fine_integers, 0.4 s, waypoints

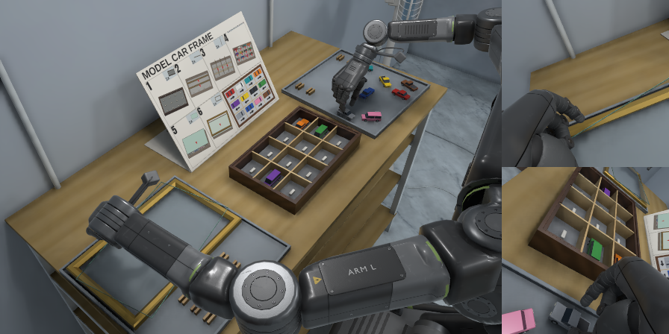R 448 -369 47, 0 0 -100, 27 96 0, 15, tips 15 26 124, 15 68 125, 6 43 74, -10 40 66, -21 39 59. L 671 352 96, -2 -31 -95, -100 5 0, 55, tips 15 1 124, 15 -94 125, 6 -44 74, -10 -40 66, -22 -39 60. Base. Camera 129 701 868, 38 -60 -71, -85 -52 -1
44845,-36891,4670,4274,31120,42,1511,1467,2553,12439,1484,6809,12507,628,4319,7398,-976,4023,6607,-2144,3874,5949,67057,35183,9566,19901,-21002,3151,5496,1521,84,12447,1518,-9449,12543,607,-4373,7410,-989,-4021,6613,-2168,-3911,5977,0,0,0

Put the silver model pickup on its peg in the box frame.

44844,-36705,4715,4241,31143,-9,1487,1479,2544,12438,1468,6772,12499,660,4328,7431,-977,4013,6562,-2125,3871,5957,67052,35189,9567,19904,-21001,3154,5475,1516,97,12463,1523,-9462,12566,607,-4331,7328,-990,-4023,6624,-2147,-3913,5985,4,11,-1
